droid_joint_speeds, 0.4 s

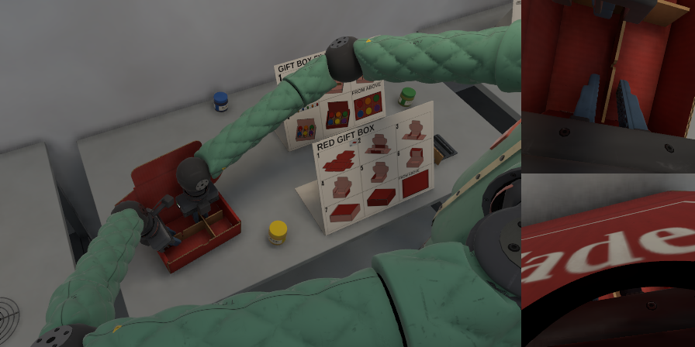R joints 62 10 -99 78 -116 72 -87, 717 145 37, 0 0 -100, -31 -95 0, 20. L joints 71 45 -111 86 107 -46 -81, 728 247 40, -14 -41 -90, -95 32 0, 22. Torso joints 929. Base. Camera 227 562 1076, 34 -50 -80, -80 -60 4

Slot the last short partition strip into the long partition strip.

[0.05, 0.02, 0.02, 0.08, 0.03, 0.05, 0.03, 0.77, 0.03, 0.05, 0.02, 0.05, 0.00, -0.05, 0.01, 0.80, 0.000, 0.000, 0.000, 0.000]
